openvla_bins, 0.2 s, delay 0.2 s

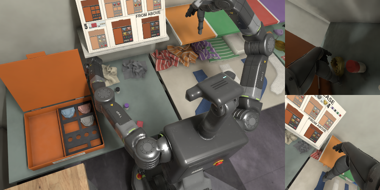R 231 -324 906, -7 51 86, -34 -82 46, 96, tips 15 -12 123, 21 106 124, 4 106 125, -13 107 122, -28 104 102. L -403 -40 1241, -13 81 57, 98 1 22, 65, tips 15 8 124, 15 -101 125, 6 -44 74, -10 -40 66, -21 -39 60. Base. Camera 1901, 7 -51 -86

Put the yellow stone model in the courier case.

128 128 128 128 128 128 255 128 128 128 128 128 128 128 128 128 128 128 128 128 128 128 128 129 132 130 133 125 173 128 128 128 128 128 128 128 128 128 128 128 128 128 128 128 128 128 128
